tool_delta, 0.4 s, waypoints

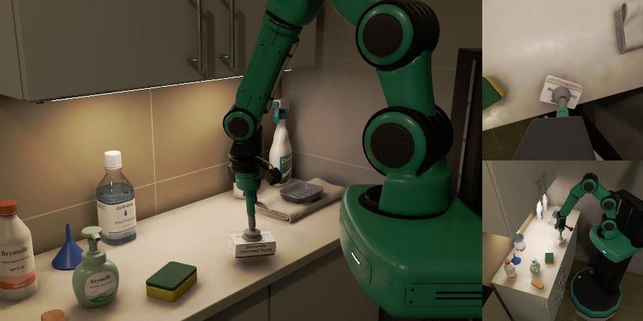R 26 476 1039, 8 98 19, 77 -18 61, 0. Camera 534, 0 28 96, 100 0 0

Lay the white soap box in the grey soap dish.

R570635494506505456500
